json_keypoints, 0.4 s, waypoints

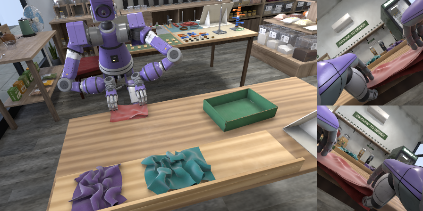R 460 -38 6, 68 0 -73, 73 0 68, 32, tips 15 23 124, 21 71 126, 4 69 125, -13 72 122. L 458 117 6, 68 0 -73, -73 -1 -68, 25, tips 15 -26 125, 21 -66 125, 4 -67 125, -13 -64 122. Base. Camera 1442 53 658, -81 14 -57, 22 97 -7
{"right": {"points": [377.6, -37.9, 93.7, 440.7, -37.6, -11.7, 478.5, -37.5, 23.7], "thumb": [14.8, 23.3, 124.5], "index": [20.5, 71.0, 125.8], "middle": [4.1, 69.2, 125.3], "ring": [-12.9, 72.2, 121.7]}, "left": {"points": [376.0, 116.6, 93.8, 441.5, 116.7, -9.3, 474.4, 116.9, 21.5], "thumb": [15.4, -26.3, 124.6], "index": [20.8, -66.3, 125.4], "middle": [3.9, -66.5, 125.1], "ring": [-12.7, -64.1, 121.7]}, "base": [0.0, 0.0, 0.000]}

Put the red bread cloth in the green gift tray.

{"right": {"points": [370.0, -37.6, 98.9, 438.3, -37.3, -1.3, 463.5, -37.2, 21.8], "thumb": [14.8, 32.4, 124.5], "index": [20.5, 59.8, 125.8], "middle": [4.1, 61.8, 125.4], "ring": [-12.9, 63.4, 121.7]}, "left": {"points": [372.7, 115.7, 97.7, 442.6, 116.4, -0.9, 464.9, 116.3, 19.5], "thumb": [15.4, -33.0, 124.5], "index": [20.7, -57.6, 125.4], "middle": [3.9, -58.0, 125.2], "ring": [-12.7, -55.2, 121.8]}, "base": [-0.1, 0.0, 0.000]}
